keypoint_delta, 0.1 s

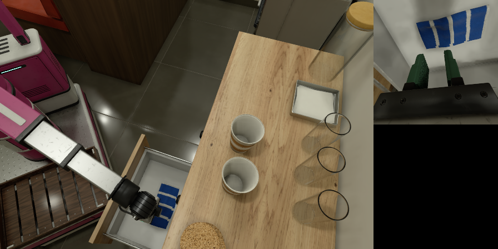R -138 969 120, 1 100 3, 34 -3 94, 30. Camera 1467, 0 89 46, 100 0 0

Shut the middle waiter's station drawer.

R489455534498499494498502494
